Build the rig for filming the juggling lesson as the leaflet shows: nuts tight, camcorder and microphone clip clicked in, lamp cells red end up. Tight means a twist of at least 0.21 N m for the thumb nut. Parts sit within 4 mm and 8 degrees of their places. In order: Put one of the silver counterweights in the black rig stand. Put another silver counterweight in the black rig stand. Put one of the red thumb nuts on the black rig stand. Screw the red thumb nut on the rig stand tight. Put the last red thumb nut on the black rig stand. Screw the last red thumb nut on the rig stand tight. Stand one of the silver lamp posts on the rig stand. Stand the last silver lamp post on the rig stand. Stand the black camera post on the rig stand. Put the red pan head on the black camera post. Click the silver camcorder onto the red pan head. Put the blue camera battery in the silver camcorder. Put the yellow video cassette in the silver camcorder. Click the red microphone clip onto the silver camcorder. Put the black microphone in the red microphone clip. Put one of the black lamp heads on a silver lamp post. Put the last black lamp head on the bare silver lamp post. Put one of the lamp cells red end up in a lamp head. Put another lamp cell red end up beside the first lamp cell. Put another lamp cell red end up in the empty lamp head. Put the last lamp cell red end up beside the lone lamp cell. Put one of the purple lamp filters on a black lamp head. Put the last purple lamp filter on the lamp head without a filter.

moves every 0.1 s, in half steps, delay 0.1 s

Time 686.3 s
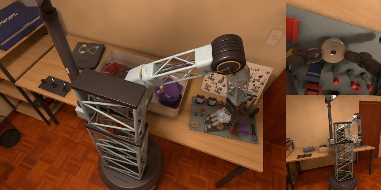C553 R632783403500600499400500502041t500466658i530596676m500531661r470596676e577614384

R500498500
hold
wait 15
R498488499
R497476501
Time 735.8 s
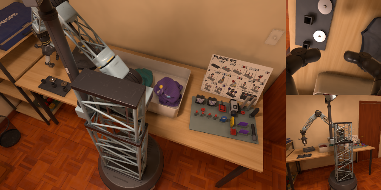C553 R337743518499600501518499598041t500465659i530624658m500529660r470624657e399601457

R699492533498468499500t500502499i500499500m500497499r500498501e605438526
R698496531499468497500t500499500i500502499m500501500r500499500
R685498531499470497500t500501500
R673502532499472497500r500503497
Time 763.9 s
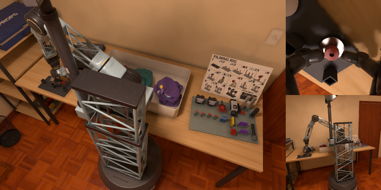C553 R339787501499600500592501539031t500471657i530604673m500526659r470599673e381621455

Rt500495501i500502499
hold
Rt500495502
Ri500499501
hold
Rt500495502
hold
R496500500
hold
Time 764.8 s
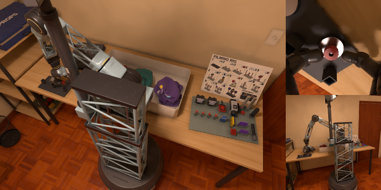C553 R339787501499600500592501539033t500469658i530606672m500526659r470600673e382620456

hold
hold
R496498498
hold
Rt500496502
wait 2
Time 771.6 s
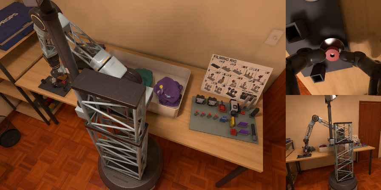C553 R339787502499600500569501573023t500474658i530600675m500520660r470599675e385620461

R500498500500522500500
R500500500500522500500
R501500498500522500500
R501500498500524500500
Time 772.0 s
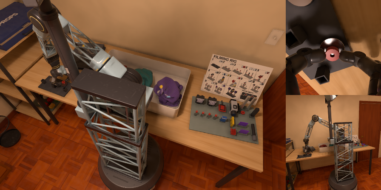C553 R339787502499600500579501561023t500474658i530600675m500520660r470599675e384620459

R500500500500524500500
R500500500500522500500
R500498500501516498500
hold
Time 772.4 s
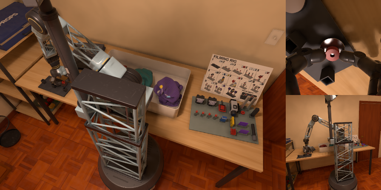C553 R339787502499600500588501547023t500474658i530600675m500520660r470599675e382620457

R500500500500502500500
hold
hold
R500500500500516500500
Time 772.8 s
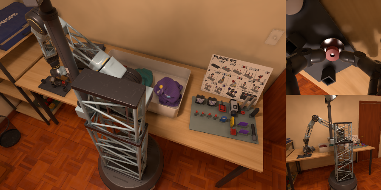C553 R339787502499600500589501546023t500474658i530600675m500521660r470599675e382620456

R501500498500546500500
R501500498500566500500
R499500502500574500500
R501500503501578498500
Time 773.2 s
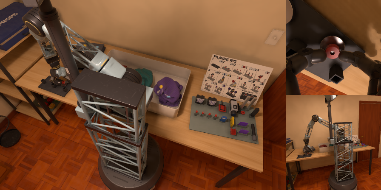C553 R339786501498600500599502515021t500475658i530600675m500519660r470599675e380621453

R503498499501578498500
R500500500500484500500
Rt500504498
Rt500505498m500496499
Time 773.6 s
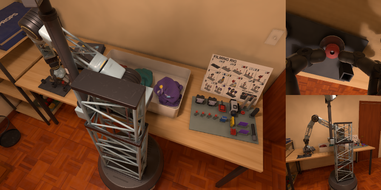C553 R339787501499600500600501497021t500475658i530600675m500519659r470599675e377622448

Rm500495499
hold
R502500501t500503499m500496499
Rt500501500m500499500
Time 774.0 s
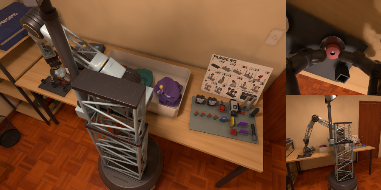C553 R338786501499600500600501501021t500475658i530600675m500519660r470599675e379621450

Rt500499500m500501500
hold
Rt500499500m500501500
R500500500t500499500m500501500
Rt500496500m500504500
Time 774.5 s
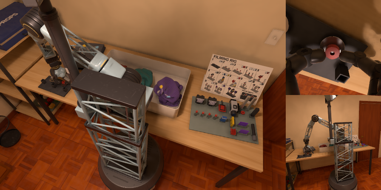C553 R339786501499600500600501501024t500474658i530600675m500521660r470599675e379621450

Rt500494500m500505500
Rt500495500m500503500
Rt500498500i500505497m500502500r500505497
hold
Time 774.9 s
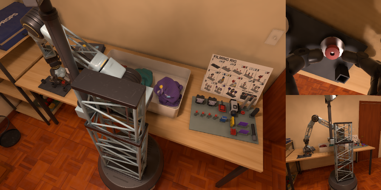C553 R339786501499600500600501501033t500469658i530600675m500525660r470599675e379621450

hold
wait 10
R501498498
hold
hold
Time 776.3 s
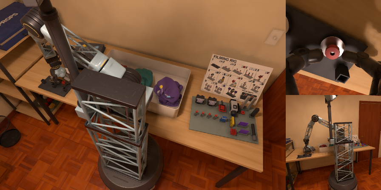C553 R339786501499600500600501501033t500469657i530604672m500526660r470604672e379621450

hold
R499500502500486500500
R499500502500460500500
R499500502500440500500
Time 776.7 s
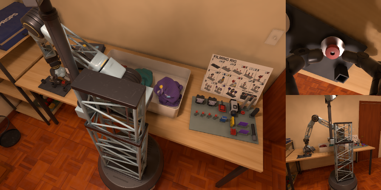C553 R338786501498600500600502508033t500469657i530604672m500526660r470604672e379621450

R502502496500518500500
hold
Rt500500501i500501500m500501500r500501500
Rt500500501i500507495r500507495
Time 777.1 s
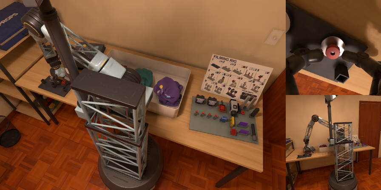C553 R338786501498600500600502504033t500470657i530605672m500526660r470604672e379621451

R502500501
R498498499501500498500t500498500i500510493m500503500r500510493
R500498500500504500500t500493500i500511492m500507500r500512492
R500500500500508500500t500488504i500511492m500509503r500511492
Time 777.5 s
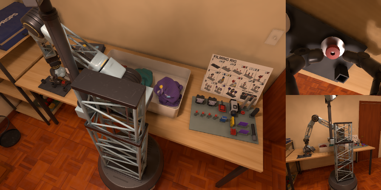C553 R338786501498600500600502504036t500469658i530614665m500528660r470614665e379621450

R502500501500508500500t500492504i500508494m500508504r500507494
R500500500500508500500t500497502
R501498498500508500500i500502498r500503497
R500498500500508500500r500503497
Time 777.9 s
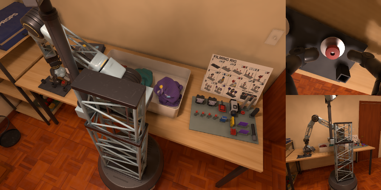C553 R338786501498600500600502498053t500461661i530622659m500537664r470622660e379621450

R500498500500508500500i500503497r500504496
R500500500500510500500t500500501
hold
Rt500499500
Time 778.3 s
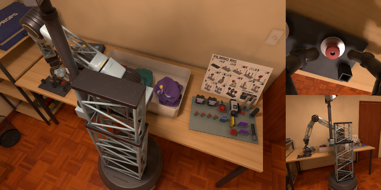C553 R338786501498600500600502491053t500461662i530622659m500537664r470621660e378621449

Ri500504496
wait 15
R500500500500488500500
R501500503500468500500
R501498503500452500500
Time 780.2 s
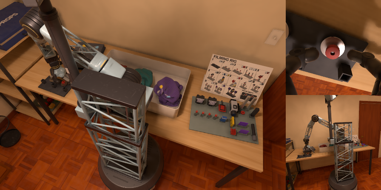C553 R338786501498600500600502494053t500461662i530622659m500537664r470622660e378621449

R501498503500448500500
R500500500500446500500
R499502497500446500500
R501500498500520500500t500499501
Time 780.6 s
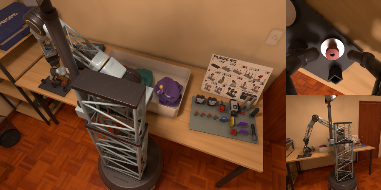C553 R338785502498600500596502529052t500462661i530622659m500537664r470622660e382620454

hold
R499500502
hold
hold
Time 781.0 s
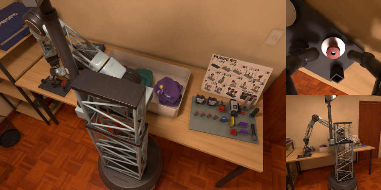C553 R338785502497600500598503521052t500462661i530622659m500537664r470622660e381620453

R501500498501504498500t500495506m500503505
R501500498501506498500t500492510m500507510
R499502497500508500500t500488514m500509513
R499504497500508500500t500487511m500509509
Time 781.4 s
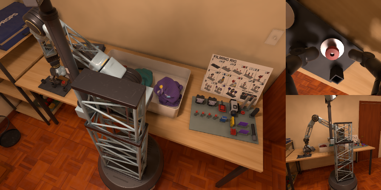C553 R339785502498600500598502518059t500459666i530622659m500541670r470622660e381620453

R498504495499508497500m500505504
R498502495501508498500t500494502
R496502494501508498500t500498499
R497500496501508498500t500499498
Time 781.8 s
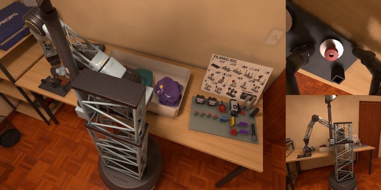C553 R339785503497600500599503512077t500450677i530622659m500550678r470622660e381620453

R497498496501506498500
R499498497500504500500
Rt500498499
hold
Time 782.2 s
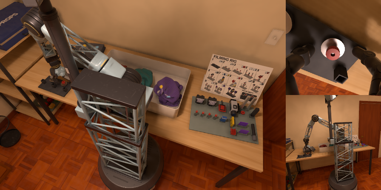C553 R338786502498600500600502507076t500450675i530622659m500550678r470622660e380621451

Rt500497500
R500500500500500500500
hold
hold
Rt500498501
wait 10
R501500498500486500500
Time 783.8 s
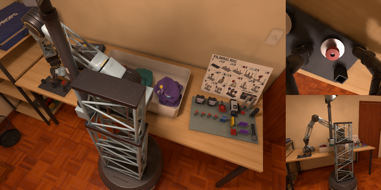C553 R338786502498600500600502506079t500447676i530622659m500550678r470622660e380621451

R501500498500462500500
R500500496500444500500
R501500494500516500500
hold
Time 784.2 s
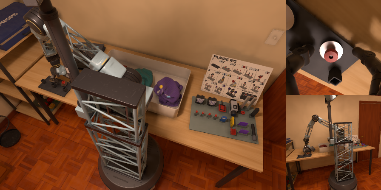C553 R339785504498600500597502526077t500450676i530622659m500550678r470622660e382620455

Rt500496500
Rt500498500
hold
R498498499500500500500t500497500m500503500
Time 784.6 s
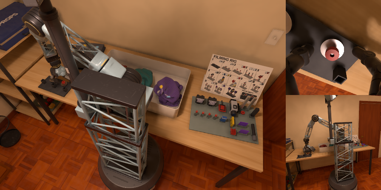C553 R339786503498600500600502509079t500448676i530622659m500550678r470622660e380620452

R500500500500504500500t500492500m500507500
R500500500500506500500t500487500m500510500
R501500498500508500500t500484499m500511500
R501498498500508500500t500481499m500511500
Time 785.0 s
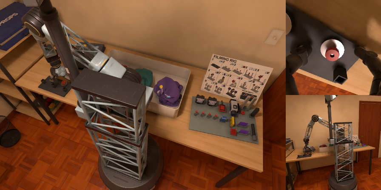C553 R339786503498600500600502506090t500442676i530622659m500556678r470622660e380621452

R499498497500508500500t500478498m500511500
R498498499500508500500t500481497
R498500499500506500500
R499500497500506500500
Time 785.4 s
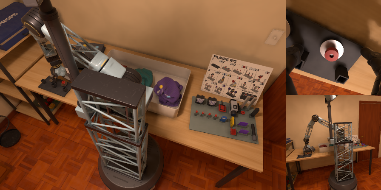C553 R339786503498600500600502499122t500424676i530622659m500569679r470622660e379621451

R499498497500504500500t500495498
R499498497500502500500t500498499
Rt500501500
Rt500502501
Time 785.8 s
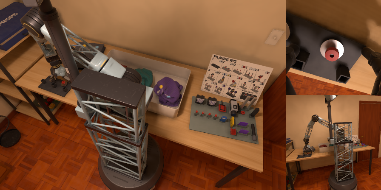C553 R339786503498600500600502495128t500419674i530622659m500570678r470622660e379621450

Rt500503501
R500500500500500500500t500504501
Rt500505501
Rt500506501
Rt500505501
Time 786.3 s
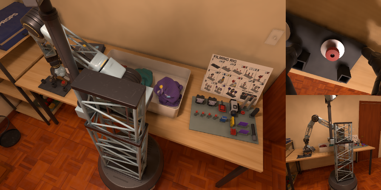C553 R338786503498600500600502494123t500424675i530622659m500570678r470622660e379621450

Rt500504501
hold
Rt500501500
hold
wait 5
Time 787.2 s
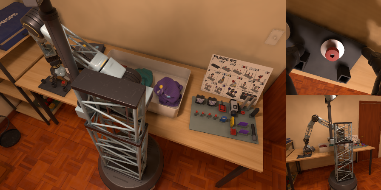C553 R339786503498600500600502495119t500428676i530622659m500570678r470622660e379621450

hold
R501498498500488500500
R501498498500470500500
R501500498500454500500
R499500493500512500500t500499500
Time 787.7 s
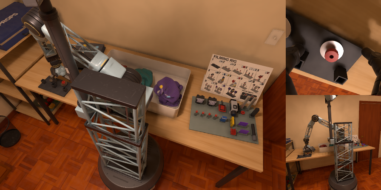C553 R339785504498600500600502507118t500429676i530622659m500570678r470622660e380621451

R498500486
hold
hold
hold
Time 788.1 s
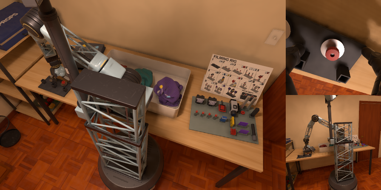C553 R339785503498600500600502497118t500429676i530622659m500570678r470622660e379621450

R499500497500502500500t500495500m500504500
R500500500500506500500t500491500m500507500
R500500500500508500500t500487500m500510500
R500500500500508500500t500488500m500511500
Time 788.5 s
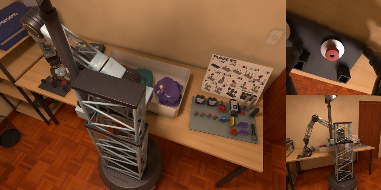C553 R338786503498600500600502495130t500422676i530622659m500575679r470622660e379621450

R500500500500508500500t500490500m500511500
R500500500500508500500t500494501m500509500
R500500500500508500500
R502500501500508500500t500496500m500502500
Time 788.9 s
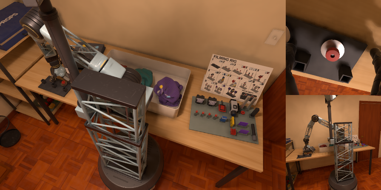C553 R338786503498600500599502489152t500410676i530622659m500590678r470622660e378621449

R504500502500508500500t500497499
R502500501500506500500
hold
hold
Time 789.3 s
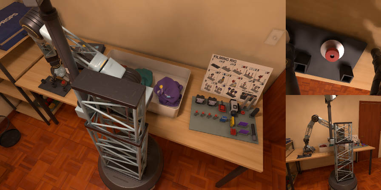C553 R339786503498600500599502484152t500408676i530622659m500591678r470622660e378622449

hold
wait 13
R501500498500488500500
R499500497500466500500
R499500497500448500500
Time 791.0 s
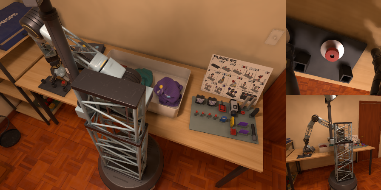C553 R339786503498600500599502490152t500407676i530622659m500591678r470622660e378621449

R499498497500442500500
R503500495498442499500
R503500493498442499500t500505503
R504500497500520500500t500509505
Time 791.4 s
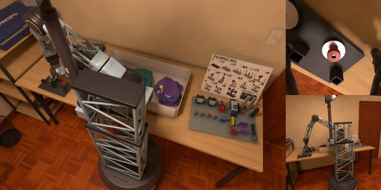C553 R337785504497600500596503528152t500399671i530622659m500591678r470622660e381620454

Rt500513507
R504502495t500514507
Rt500510504
hold
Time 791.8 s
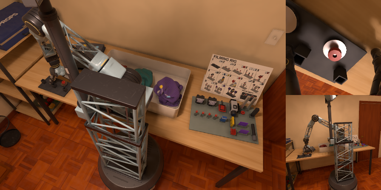C553 R337785503497600500599503514152t500406675i530622659m500591678r470622660e380620453

Rt500509503
R507500499501502498500
R507500499501506498500
R507500499500508500500
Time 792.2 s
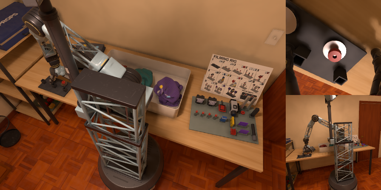C553 R337785503497600501599503513152t500408676i530622659m500591678r470622660e380620452

R505502498500508500500
R506500501500508500500
R504500500500508500500t500506503
R504500500498508499500
